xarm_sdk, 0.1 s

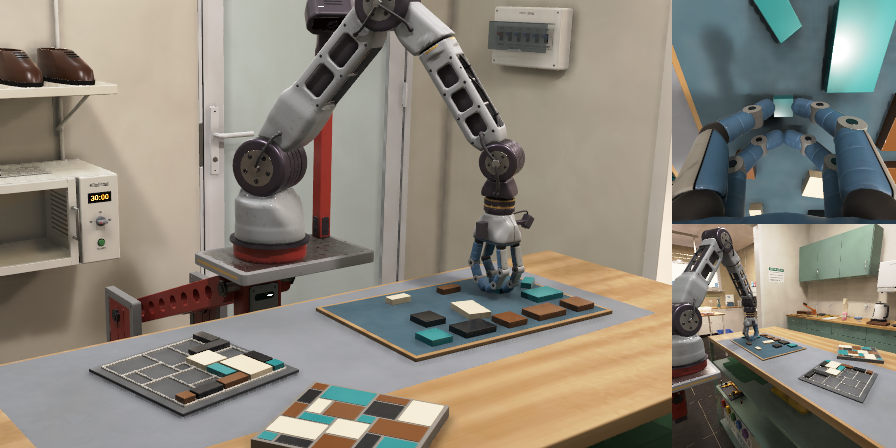R 721 245 26, 0 0 -100, 100 -4 0, 16, tips 18 -16 146, 18 16 146, -18 6 143, -18 -7 143. Camera 1945 -1087 570, -77 59 -23, 60 80 2
arm.set_servo_cartesian([720.7, 245.3, 25.8, -179.9, -0.1, 87.5])
arm.set_gripper_position(109)
arm.move_thumb(18.2, -16.3, 146.3)
arm.move_index(18.4, 15.8, 146.0)
arm.move_middle(-18.4, 5.8, 142.8)
arm.move_ring(-18.4, -7.4, 143.1)

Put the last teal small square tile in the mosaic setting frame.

arm.set_servo_cartesian([720.7, 244.8, 29.8, -179.9, -0.1, 87.5])
arm.set_gripper_position(8)
arm.move_thumb(18.2, -7.4, 143.2)
arm.move_index(18.4, 3.4, 141.7)
arm.move_middle(-18.4, 3.1, 141.6)
arm.move_ring(-18.4, -4.9, 142.2)
